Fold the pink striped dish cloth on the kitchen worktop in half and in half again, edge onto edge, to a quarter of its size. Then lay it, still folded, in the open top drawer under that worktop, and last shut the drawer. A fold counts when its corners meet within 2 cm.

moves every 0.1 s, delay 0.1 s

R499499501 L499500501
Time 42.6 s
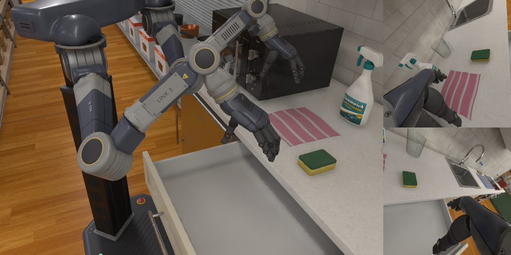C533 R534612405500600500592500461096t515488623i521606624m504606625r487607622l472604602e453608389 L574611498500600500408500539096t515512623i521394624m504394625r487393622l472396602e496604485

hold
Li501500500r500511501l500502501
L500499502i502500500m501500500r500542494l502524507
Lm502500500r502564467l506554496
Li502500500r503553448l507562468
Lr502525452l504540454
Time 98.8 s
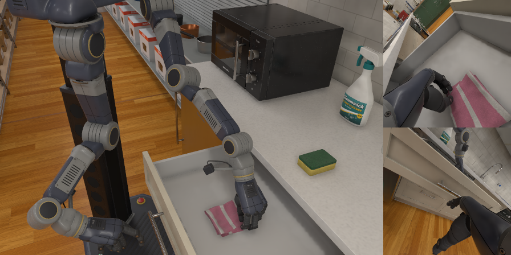C533 R450692394526597503596474511096t515487623i524606624m507606625r490540566l478539559e429641458 L539689412498600506465494593010t515465624i524441625m506440625r490460565l479461559e493611496

hold
Lt500503501i500497501
Lt501493500
hold
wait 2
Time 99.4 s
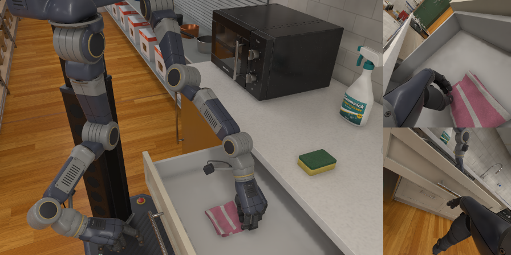C533 R450692394526597503596474511096t515487623i524606624m507606625r490540566l478539559e429641458 L539689412498600506464494593007t516462624i524439626m506440625r490460566l478461559e493611496

hold
hold
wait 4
L499494502
L499486502
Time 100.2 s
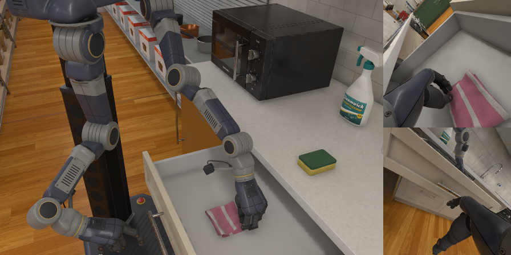C533 R450692394526597503596474511096t515487623i524606624m507606625r490540566l478539559e429641458 L539689412498600506464494593005t516460624i524439626m506439625r490460566l478461559e493611496

L498476502
L497470504499500500500
L494473511496499499500
L495485511496499498500
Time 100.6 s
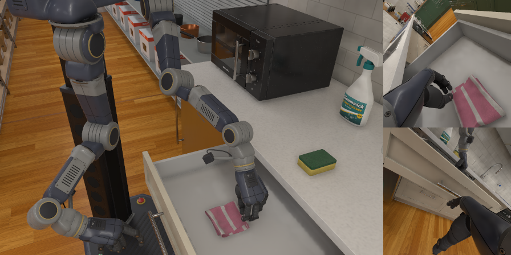C533 R450692394526597503596474511096t515487623i524606624m507606625r490540566l478539559e429641458 L538678413498600504464495593005t516459624i524438626m506439625r490460566l478461560e488615497

L497496506
hold
hold
R503499502 L499488504498499499500t499511501i500499500m500497500
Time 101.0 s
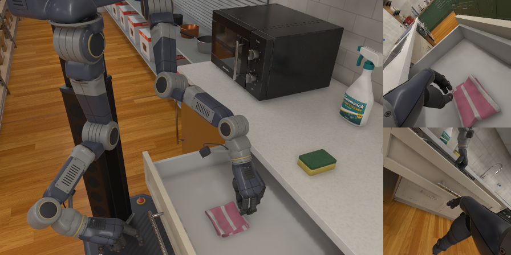C533 R450692394526597503596474511096t515487623i524606624m507606625r490540566l478539559e429641458 L537676415500600502464498593005t516459624i524438626m506439625r490460566l478461560e483620501

R507499504 L496475509496499498500t499519501i500490500m500489500
R511499507 L493464514494499498500t499526500i500482499m500481499
R514499508 L493455517492498497500t500528500i500475500m500475500
R516499508 L493451519492498497500t500528500i500473500m500473500
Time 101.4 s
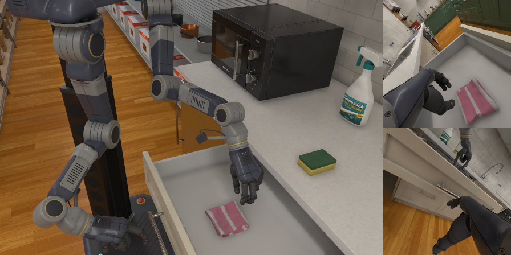C533 R454692396525597503596474511096t515487623i524606624m507606625r490540566l478539559e430640460 L536664419503600494462506592038t515479625i524426626m506426625r490460566l478461560e478624505

R518499508 L493453522493498497500t500527499i500476500m500473500
R523499510 L495460530494496498500t500520498i500484499m500481500
R530500514 L498468539495495498500i500490498e489512519
R540500518m500506499 L500476547497494499500
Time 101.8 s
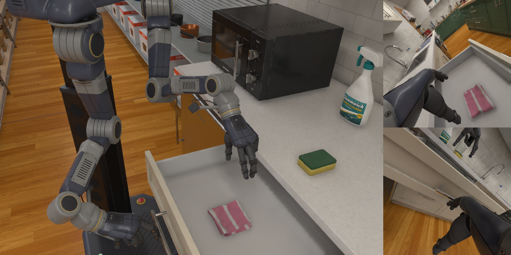C533 R463692399526597503596474511096t515487623i524606624m506601626r490540566l478539559e431640464 L533645430508598484458518589096t515510624i524397625m506395626r490460566l478461560e473630513

R546500521m500507499 L501480550498493499500
R548499522m500508499 L502482550498493499500
R548499521 L501482550498494499500
R548499521m501506498 L500481550499493500500
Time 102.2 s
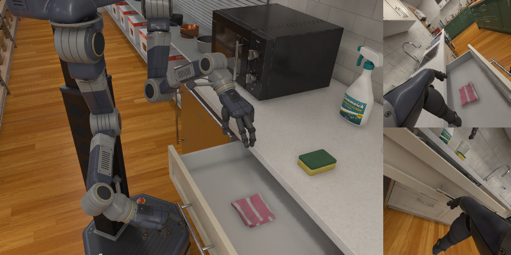C533 R482693407525597503596475511096t515488623i524606624m506605626r490540566l478539559e431639472 L534636451513597480450523583096t515512623i524394624m506394626r490460566l478461560e470636524

R547499521m501506498 L500482548499493500500
R547499521 L501486540499495499500
R547499520e496501493 L501490529499496499500
R547498520 L500495516
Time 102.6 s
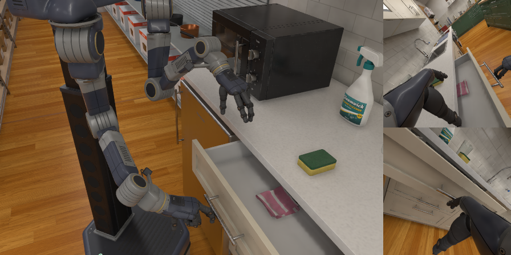C533 R503693416525597503596475511096t515487623i524606624m506606626r490540566l478539559e427638473 L535629469516596479443526578096t515512623i524394624m506394626r490460566l478461560e469639534

R546498520
R546499520
R546499519
R541498518
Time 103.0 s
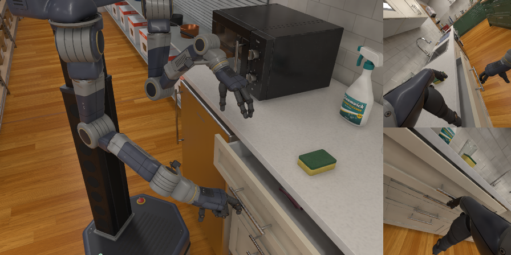C533 R524693424525597504596475511096t515488623i524606624m506607625r490540566l478539559e425640463 L535628472516596479442526577096t515512623i524394624m506394626r490460566l478461560e469639536

R536498515
R530499512
R524499510
R518498508m500501500
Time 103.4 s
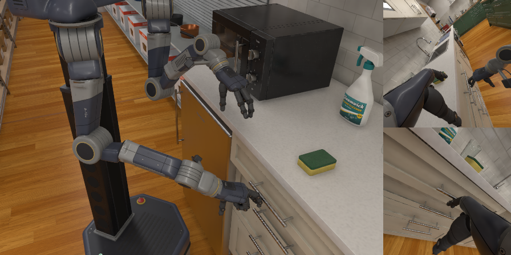C533 R539693430525597503596475512096t515488623i524606624m507609625r490540566l478539559e427640443 L535628472516597479442526577096t515512623i524394624m506394626r490460566l478461560e469639536

R512498506
R506499503m500499500
Rm500497500
Rm500497501
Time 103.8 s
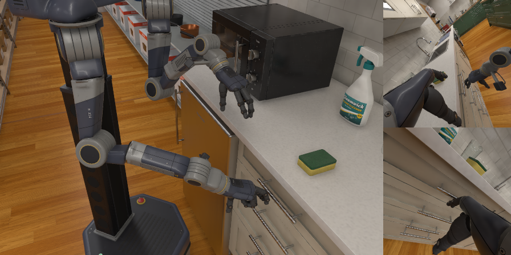C533 R544693432525597503596475511096t515488623i524606624m507609625r490540566l478539559e431639437 L535628472516597479442526577096t515512623i524394624m506394626r490460566l478461560e469639536

hold
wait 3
L500500500
hold
hold
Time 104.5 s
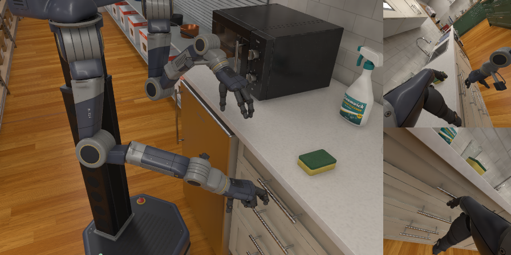C533 R544693432525597503596474511096t515488623i524606624m507607626r490540566l478539559e431639437 L535628472516597479442526577096t515512623i524394624m506394626r490460566l478461560e469639536

hold
R501499501
R503499502
R504499502
R504499503
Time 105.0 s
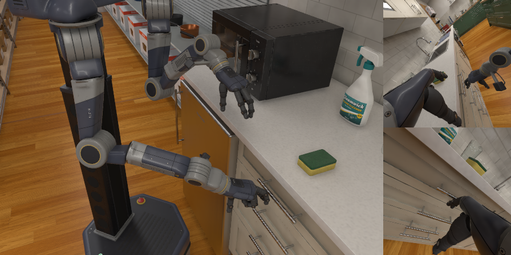C533 R545693432525597503596474511096t515488623i524606624m507607626r490540566l478539559e431638437 L535628471516597479442526577096t515512623i524394624m506394626r490460566l478461560e469639536

R504499503
R504499503
R505499503m500501499
R499499501m500503499
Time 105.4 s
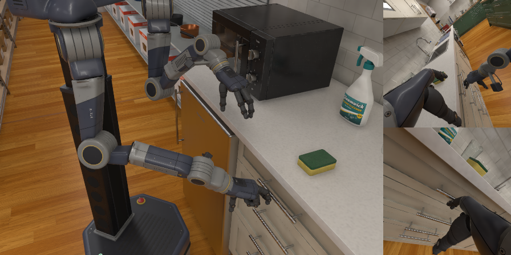C533 R547692433525597503596474511096t515488623i524606624m506603626r490540566l478539559e433638435 L535628471516597479442526577096t515512623i524394624m506394626r490460566l478461560e469639536

R498500500m500506498
Rm500506498
hold
Rm500506499
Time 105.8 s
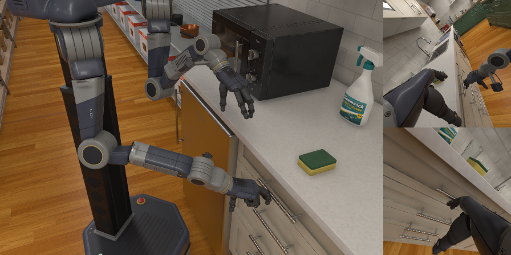C533 R547693433526597503596474511096t515488623i524606624m506604626r490540566l478539559e433638435 L535628471516597479442526577096t515512623i524394624m506394626r490460566l478461560e469639536

Rm501506499
Rm501506499
R496497499m501506499
R489495497
R478493493
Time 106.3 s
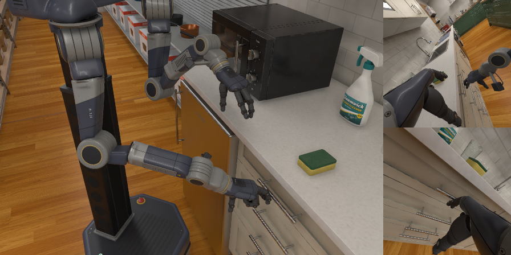C533 R545692432526597503596474511096t515488623i524606624m507609625r490540566l478539559e432638436 L535628471516597479442526577096t515512623i524394624m506394626r490460566l478461560e469639536

R468492488m500498500
R463490486m500496501
R463489486
R469492488
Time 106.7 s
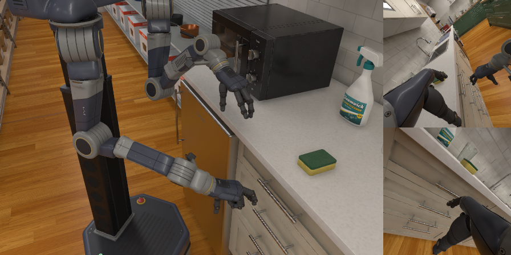C533 R532688427526596503596474511096t515488623i524606624m507608625r490540566l478539559e425640451 L535628471516597479442526577096t515512623i524394624m506394626r490460566l478461560e469639536

R478495492
R487497495
hold
hold
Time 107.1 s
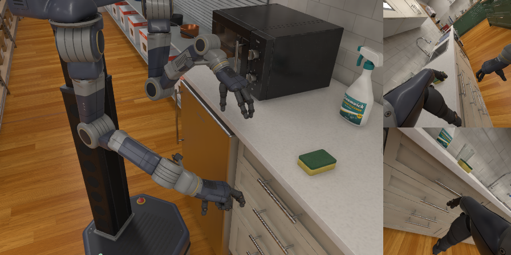C533 R524686424526597503596474511096t515488623i524606624m507607626r490540566l478539559e425640463 L535628471516597479442526577096t515512623i524394624m506394626r490460566l478461560e469639536

hold
hold
hold
hold
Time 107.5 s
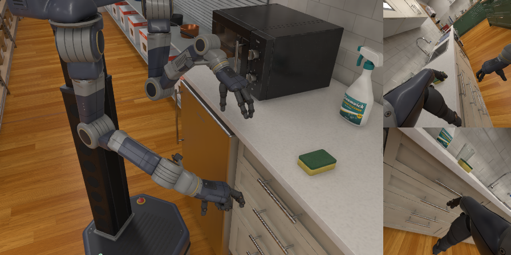C533 R524686424526597503596474511096t515488623i524606624m507607626r490540566l478539559e425640462 L535628471516597479442526577096t515512623i524394624m506394626r490460566l478461560e469639536

hold
hold
hold
hold
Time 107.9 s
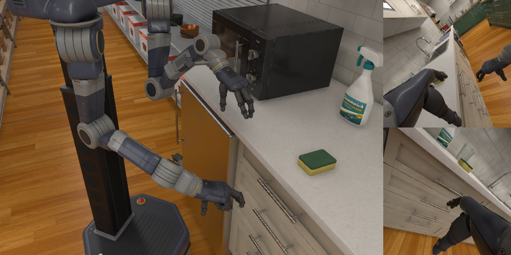C533 R524686424525597503596474511096t515488623i524606624m507607626r490540566l478539559e425640462 L535628471516597479442526577096t515512623i524394624m506394626r490460566l478461560e469639536

done
